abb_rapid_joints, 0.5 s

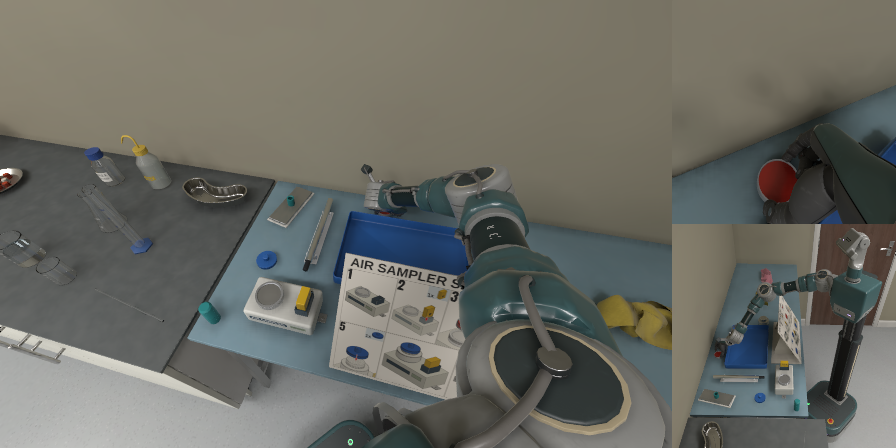R joints 65 52 -106 56 43 -53 144, 587 -547 838, 38 -5 -92, -14 -99 0, 32, tips 15 14 124, 15 78 125, 6 44 69, -10 40 61, -21 40 56. Torso joints 814. Base. Camera 120 -47 1532, 55 -34 -76, -53 -85 0
MoveAbsJ [64.6,52.0,-106.3,55.6,43.3,-52.9,144.3], vmax, fine, tool0;
g_MoveTo 32.3;
Set_thumb [15.1,13.7,124.2];
Set_index [14.9,78.4,125.3];
Set_middle [6.4,43.7,69.0];
Set_ring [-9.8,40.2,61.0];
Set_little [-21.2,39.7,55.5];
Set_torso [814.5];
Set_base [0.0,0.0,0.0];

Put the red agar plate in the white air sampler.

MoveAbsJ [65.8,53.5,-106.1,58.1,43.0,-54.2,143.8], vmax, fine, tool0;
g_MoveTo 17.3;
Set_thumb [15.1,28.8,122.2];
Set_index [16.3,63.4,123.3];
Set_middle [6.4,43.8,63.7];
Set_ring [-9.7,41.2,57.2];
Set_little [-21.3,40.9,52.3];
Set_base [-0.1,0.0,0.0];
